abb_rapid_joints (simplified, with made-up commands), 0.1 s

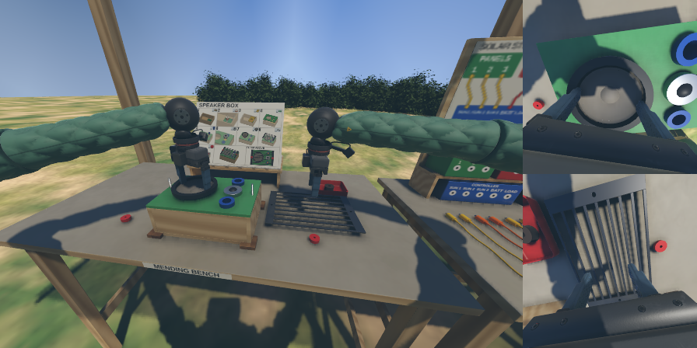R joints 108 44 -93 114 -74 93 -15, 674 -132 109, 0 0 -100, -100 7 0, 63. L joints 106 57 -86 121 106 -100 40, 629 252 132, 0 0 -100, -41 -91 0, 98. Torso joints 455. Camera 154 8 397, 90 6 -42, 7 -100 0
T_ROB_R: MoveAbsJ [108.4,44.0,-93.1,114.4,-74.2,93.1,-15.2], v10, fine, tool0;
T_ROB_R: g_MoveTo 63.0;
T_ROB_L: MoveAbsJ [106.2,57.5,-86.2,120.6,106.0,-100.3,40.4], v10, fine, tool0;
T_ROB_L: g_MoveTo 98.0;
Set_torso [455.0];

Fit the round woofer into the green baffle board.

T_ROB_R: MoveAbsJ [108.0,44.1,-93.3,114.6,-74.6,92.7,-15.1], v20, fine, tool0;
T_ROB_L: g_MoveTo 109.6;
